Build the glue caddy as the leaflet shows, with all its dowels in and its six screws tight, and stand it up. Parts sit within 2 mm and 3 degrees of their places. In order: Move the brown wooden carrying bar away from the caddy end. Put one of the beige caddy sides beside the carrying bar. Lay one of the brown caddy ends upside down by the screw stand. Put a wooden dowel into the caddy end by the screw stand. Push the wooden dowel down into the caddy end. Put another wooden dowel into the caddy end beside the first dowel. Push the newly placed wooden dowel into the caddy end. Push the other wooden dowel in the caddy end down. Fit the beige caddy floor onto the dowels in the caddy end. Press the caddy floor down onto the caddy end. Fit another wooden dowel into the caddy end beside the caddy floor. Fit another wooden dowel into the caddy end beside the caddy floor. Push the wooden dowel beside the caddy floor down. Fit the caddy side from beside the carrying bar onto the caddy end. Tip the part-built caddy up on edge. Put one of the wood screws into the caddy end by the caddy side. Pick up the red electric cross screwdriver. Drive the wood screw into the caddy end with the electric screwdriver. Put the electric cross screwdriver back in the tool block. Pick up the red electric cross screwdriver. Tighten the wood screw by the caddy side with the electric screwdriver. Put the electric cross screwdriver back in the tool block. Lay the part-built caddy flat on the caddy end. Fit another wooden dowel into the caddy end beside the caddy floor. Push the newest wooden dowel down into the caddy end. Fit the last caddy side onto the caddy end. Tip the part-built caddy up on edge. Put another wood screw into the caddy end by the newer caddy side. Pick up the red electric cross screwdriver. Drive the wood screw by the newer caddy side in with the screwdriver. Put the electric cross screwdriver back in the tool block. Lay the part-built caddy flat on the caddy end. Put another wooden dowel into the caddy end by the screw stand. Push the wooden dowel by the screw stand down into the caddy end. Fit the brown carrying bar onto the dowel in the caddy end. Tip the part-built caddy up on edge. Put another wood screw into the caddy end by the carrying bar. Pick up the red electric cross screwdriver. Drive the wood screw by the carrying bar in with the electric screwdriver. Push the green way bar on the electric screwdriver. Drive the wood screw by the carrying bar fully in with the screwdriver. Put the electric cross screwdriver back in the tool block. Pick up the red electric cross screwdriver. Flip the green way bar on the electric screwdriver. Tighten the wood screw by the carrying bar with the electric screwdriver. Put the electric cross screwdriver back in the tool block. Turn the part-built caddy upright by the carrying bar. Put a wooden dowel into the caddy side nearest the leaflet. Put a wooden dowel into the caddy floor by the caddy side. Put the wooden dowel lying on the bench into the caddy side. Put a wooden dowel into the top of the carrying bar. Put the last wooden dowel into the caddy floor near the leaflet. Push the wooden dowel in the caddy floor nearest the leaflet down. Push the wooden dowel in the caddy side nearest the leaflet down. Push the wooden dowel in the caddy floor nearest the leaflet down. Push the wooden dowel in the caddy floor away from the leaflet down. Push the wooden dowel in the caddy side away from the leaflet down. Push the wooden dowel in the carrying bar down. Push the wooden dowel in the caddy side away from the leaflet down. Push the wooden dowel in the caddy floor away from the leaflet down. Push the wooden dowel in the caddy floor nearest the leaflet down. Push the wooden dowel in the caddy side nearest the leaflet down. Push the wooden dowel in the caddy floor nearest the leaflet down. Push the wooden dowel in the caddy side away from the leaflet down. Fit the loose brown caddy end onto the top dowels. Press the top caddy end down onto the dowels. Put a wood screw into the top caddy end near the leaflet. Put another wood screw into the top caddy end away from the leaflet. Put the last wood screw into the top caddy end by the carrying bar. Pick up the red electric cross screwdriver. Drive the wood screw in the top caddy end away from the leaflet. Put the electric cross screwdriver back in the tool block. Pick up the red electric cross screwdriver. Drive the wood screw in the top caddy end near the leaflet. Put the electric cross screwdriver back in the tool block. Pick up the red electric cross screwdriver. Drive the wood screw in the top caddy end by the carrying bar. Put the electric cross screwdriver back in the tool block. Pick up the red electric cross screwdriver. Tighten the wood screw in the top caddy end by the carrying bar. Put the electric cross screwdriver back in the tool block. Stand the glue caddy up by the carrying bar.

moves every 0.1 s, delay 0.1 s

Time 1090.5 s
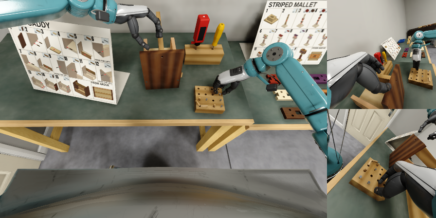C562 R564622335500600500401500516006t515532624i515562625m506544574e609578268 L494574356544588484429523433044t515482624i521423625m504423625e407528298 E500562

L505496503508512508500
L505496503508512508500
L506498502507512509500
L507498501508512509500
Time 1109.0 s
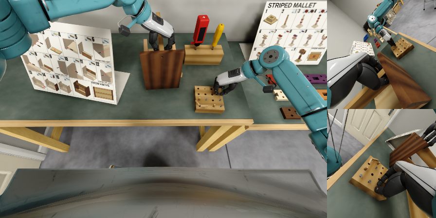C562 R565626337500600500401500516000t515535624i517553625m507545563e609581269 L503591361499600509400500492011t515468624i521442625m502442625e431532306 E500562

R500499500
R500497501t502507499i501495499
R499496501t502504499i501497499m500499501
R499496501m500499502
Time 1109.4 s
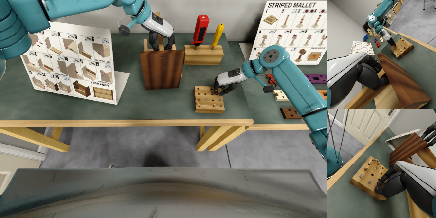C562 R565626337500600500401500516000t516535624i516553625m507545563e609580269 L503591361499600509400500492011t515468624i521442625m502442625e431532306 E500562

R500497501t500503499i500497499
Rt498502500m500500502
Rt498502500 Lt504456475m503519489
R500500500t498499501i499502501m499499509
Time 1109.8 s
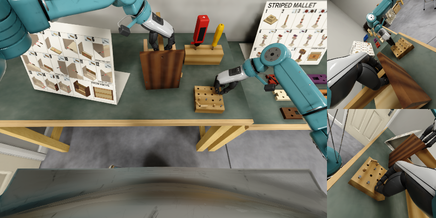C562 R565624337500600500401500516000t517538624i517551624m507544565e609580269 L503591361499600509400500492011t515468624i521442625m502442625e431532306 E500562

Rt499503501i500500501
hold
R500500500t500505500
R501498500t500504499i500496499
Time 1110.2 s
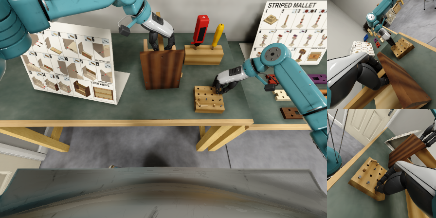C562 R565624337500600500401500516000t515539625i517552626m506543574e609580269 L502591361499600509400500492011t515468624i521442625m505442625e431532306 E500562

R501496500t501508497i502491497m500500498
R501495500t501512495i502487495m500500497
R501494500m500500497
R501494501t501511496i502489496m501500497
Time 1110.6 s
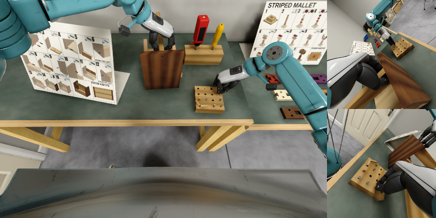C562 R565623337500600500401500516000t515541624i517551625m506543572e610579269 L502591361499600509400500492011t515468624i521442625m505442625e431532306 E500562

R500495501m501500497
R500495500m500500497
R500496500m500500497
Rm500500497
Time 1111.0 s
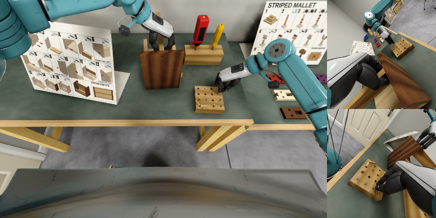C562 R565620337500600500401500516000t515541624i518550625m506543568e610579269 L503591361499600509400500492011t515468624i521442625m505442625e431532306 E500562

Rm500500497
Rm500500497
Rm500501498
Rt501509497i500493497
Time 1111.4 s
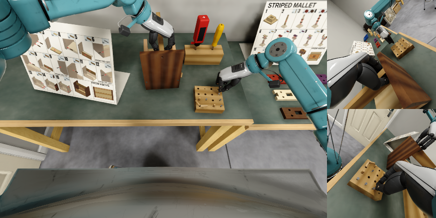C562 R565619337500600500401500516000t515541624i518550625m506544564e610579269 L503591361499600509400500492011t515468624i521442625m505442625e431532306 E500562

Rt500496501i498508502m500500501
Rt500476503i497532503m500499505
Rt498461502i497545500m500498507
Rt501460499i499543496m500500508
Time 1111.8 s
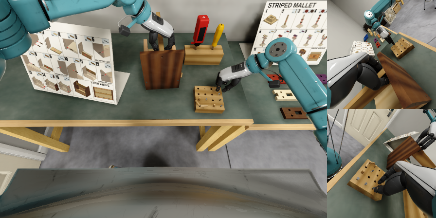C562 R565619337500600500401500516013t515528627i515569629m507543567e610579269 L502591361499600509400500492011t515468624i521442625m505442625e431532306 E500562

Rt501471497
Rt501481496i501516496m500501503
hold
hold
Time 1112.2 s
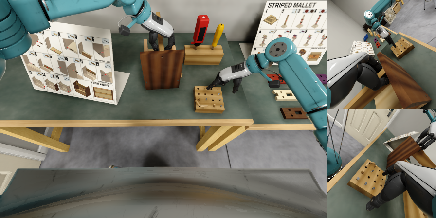C562 R565620337500600500401500516069t515490624i515604624m507543574e610579269 L502591361499600509400500492011t515468624i521442625m505442625e431532306 E500562

hold
hold
Rt500510502i500495502
Rt500515502i500489502
Rt500513501i500489502
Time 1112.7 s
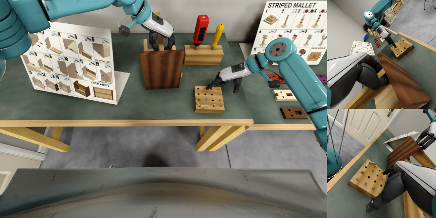C562 R565620337500600500401500516065t515493624i515603625m507544574e610579269 L502591361499600509400500492011t515468624i521442625m505442625e431532306 E500562

Rt500503500i500495500
Rt500502499i500497499
Ri500497500
Rt500501500i500499500
Rt500506501i500493501m500500498
Rt500503497i500495495m500500501 Li498526486m500520488
